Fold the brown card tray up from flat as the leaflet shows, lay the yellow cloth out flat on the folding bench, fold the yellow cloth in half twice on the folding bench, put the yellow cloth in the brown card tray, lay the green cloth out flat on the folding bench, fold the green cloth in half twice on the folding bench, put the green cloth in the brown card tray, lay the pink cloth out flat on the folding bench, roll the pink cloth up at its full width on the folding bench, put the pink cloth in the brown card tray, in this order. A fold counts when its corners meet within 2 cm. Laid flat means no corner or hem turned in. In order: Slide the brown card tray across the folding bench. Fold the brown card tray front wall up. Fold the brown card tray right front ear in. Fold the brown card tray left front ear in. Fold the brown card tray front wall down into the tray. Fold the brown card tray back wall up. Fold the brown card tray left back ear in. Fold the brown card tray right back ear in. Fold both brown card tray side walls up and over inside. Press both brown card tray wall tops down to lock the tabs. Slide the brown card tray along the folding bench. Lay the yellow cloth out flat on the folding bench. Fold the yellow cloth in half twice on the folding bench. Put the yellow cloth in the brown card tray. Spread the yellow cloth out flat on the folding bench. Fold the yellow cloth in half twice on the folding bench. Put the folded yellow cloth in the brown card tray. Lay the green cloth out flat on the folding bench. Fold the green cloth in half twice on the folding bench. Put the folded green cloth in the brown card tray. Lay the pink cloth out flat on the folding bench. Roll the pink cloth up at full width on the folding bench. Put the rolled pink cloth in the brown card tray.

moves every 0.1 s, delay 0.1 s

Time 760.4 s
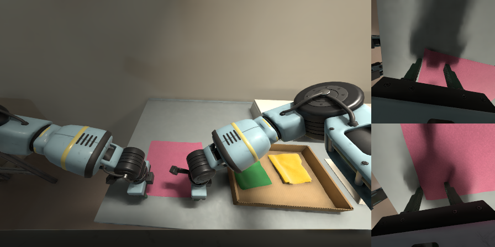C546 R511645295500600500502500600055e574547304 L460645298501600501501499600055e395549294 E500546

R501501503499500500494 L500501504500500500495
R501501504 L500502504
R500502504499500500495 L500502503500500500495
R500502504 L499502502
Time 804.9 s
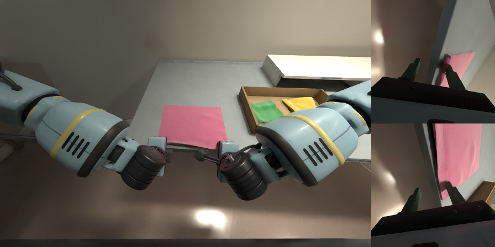C549 R532612310504577564505436577062e592528293 L480612315504577564505436577062e415528294 E500549

R500500494 L499500494
hold
hold
R500500500
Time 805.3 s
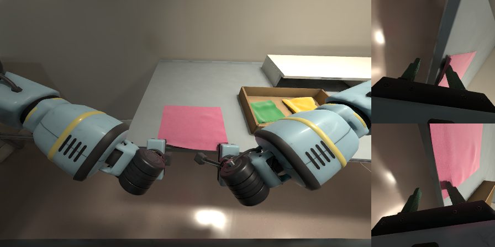C549 R531612308504577564505436577062e592529293 L480612313504577564505436577062e415528295 E500549

hold
R500499500500500500494 L500500500500500500494
R500496502 L500499501
R500493504500500500494 L501498502500500500495
R500495505e500492499
R501499506500500500497 L500499501500500500497
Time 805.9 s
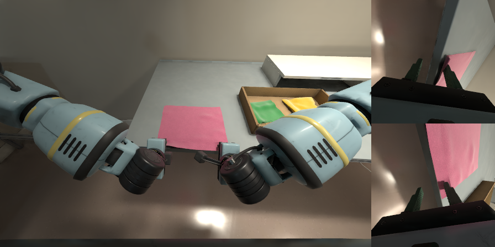C549 R531610309504577564505436577053e592528292 L480612313504577564505436576053e415528294 E500549

R500501506 L500500502
R501503505 L500501501
R500502504 L500500501
R500504502 L500502501
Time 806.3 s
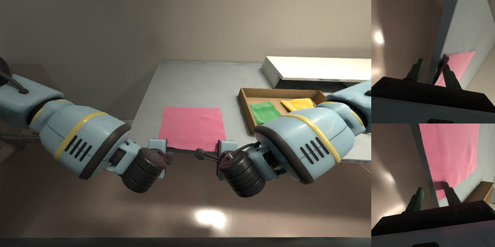C549 R532613312504577564505436577050e592529293 L480614315504577564505436576050e416529295 E500549

R500505501
R500505500 L500503500
R500504498 L500503499
R500503496 L499502497
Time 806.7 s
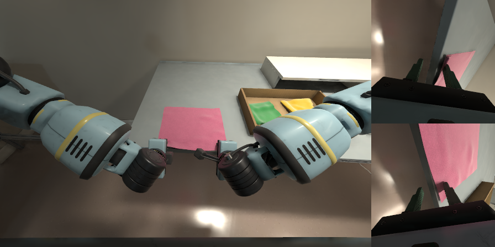C549 R532614313504576565505435576051e592530293 L480614315504576565505435576051e416530296 E500549

R500503495 L500503496
R500503494 L500503495
R500503493 L500502495
R499503494 L500502495
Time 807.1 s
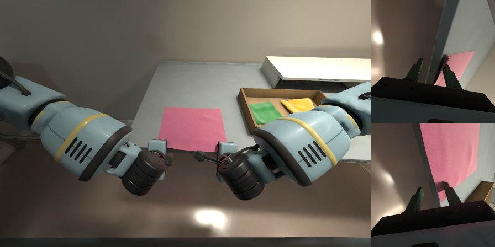C549 R532614312504576565505435576051e592531294 L480614314504576565505435576051e416530296 E500549

R499503495 L500503495
R500503495 L500503495
R500503496 L500503496
L500503497
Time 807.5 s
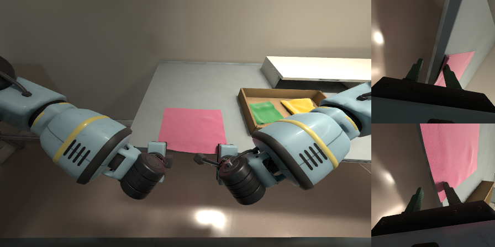C549 R531614310504576565505435576051e591531294 L480614312504576565505435576051e416530296 E500549

hold
hold
R500499500503500499493 L500499501503500500493
R500496502508500499486 L500496503508500499486
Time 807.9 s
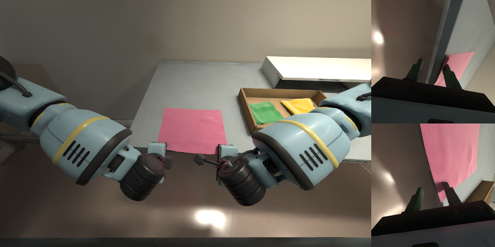C549 R531614309504575565505434575050e591531294 L480614312504575566505434575050e416530296 E500549

R500496504510500500500 L500495505509500499500
R500497505509500500493e491504503 L500497505509500500493
R500497505509500499500e490503503 L500496506509500500500e508502503
R500496505508500499496e492503503 L500495505508500499496
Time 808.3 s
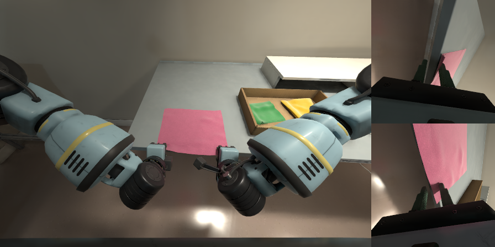C549 R531612311505565576504424565030e588533295 L480612314505565575504424565030e418532296 E500549

R500493503505500500500e496497501 L500493503505500499500
R500491500e500495499 L500492501502500500500
R500491501 L500491502
R501497500500500500496 L500497500500500501496
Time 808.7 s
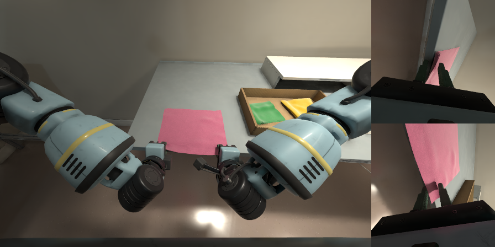C549 R531609312505560580504420560026e586532296 L480609315505560580504420560026e419531297 E500549

R500497501 L500497501
R500497501 L500497501
hold
hold
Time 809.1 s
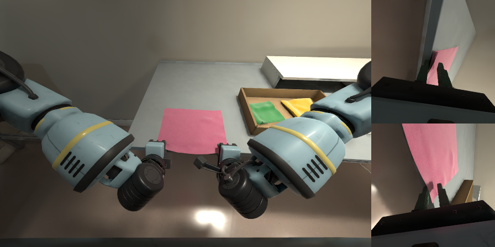C549 R532607312505560580504420560022e587531295 L480607315505560580504420560022e419530296 E500549

hold
R500501499500500500492 L500501500496500500492
R500503498500500500486 L500503500492500500486
R500504497499500500500 L500503500492500500500
R500503497498500500492 L500502500493500500495
